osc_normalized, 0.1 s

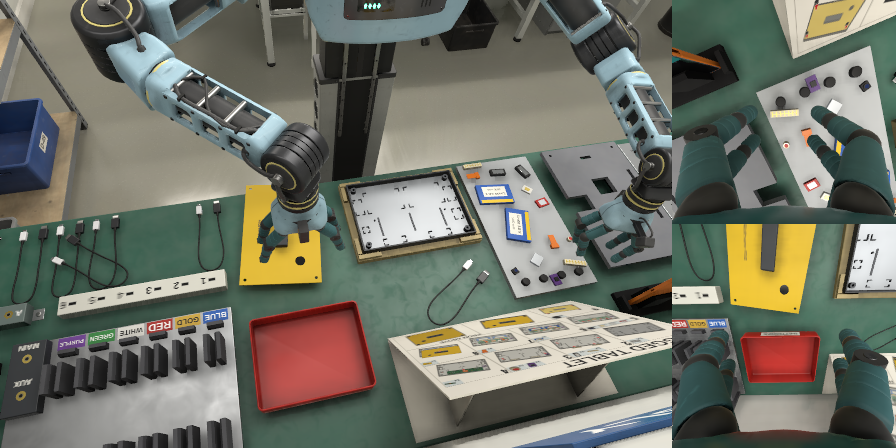R 469 -238 1014, 0 0 -100, 0 100 0, 112, tips 19 -66 131, 19 66 131, -19 66 131, -19 -66 131. L 533 380 898, 17 -8 -98, -37 -93 1, 55, tips 19 36 131, 19 -35 131, -19 -35 131, -19 35 131. Base. Camera 801 -273 1631, -49 14 -86, 20 98 5

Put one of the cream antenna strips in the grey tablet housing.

[-0.061, -0.122, -0.066, 0.000, 0.000, 0.000, -1.00, 0.000, 0.000, 0.000, 0.000, 0.000, 0.000, 0.000, 0.000, 0.000, 0.000, 0.000, 0.000, 0.003, -0.003, -0.046, 0.000, 0.000, 0.000, 0.02, 0.000, 0.000, 0.000, 0.000, 0.000, 0.000, 0.000, 0.000, 0.000, 0.000, 0.000, 0.000, 0.000, 0.000, 0.000]
